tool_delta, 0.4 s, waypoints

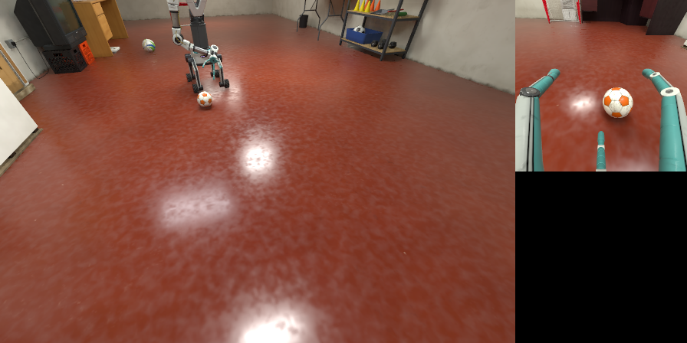R -453 667 2247, 2 45 -89, -90 40 18, 175, tips 0 -96 200, 83 48 200, -83 48 200. Base. Camera 962, -1 67 75, 100 1 0

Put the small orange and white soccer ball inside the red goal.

R501511506498496507500
